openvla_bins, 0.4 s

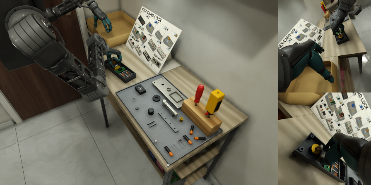R -149 -182 1235, 15 80 58, 76 -47 45, 19, tips 15 23 124, 15 71 126, 6 44 74, -10 40 66. L -259 -445 1333, 1 71 70, -84 -38 40, 96, tips 15 12 123, 21 -106 124, 4 -106 125, -13 -107 122. Base. Camera 783, -1 -71 -71

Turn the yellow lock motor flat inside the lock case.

128 130 128 128 128 128 50 128 128 128 128 128 128 128 128 128 128 128 128 128 128 128 128 128 128 255 128 128 128 128 128 128 128 128 128 128 128 128 128 128 128
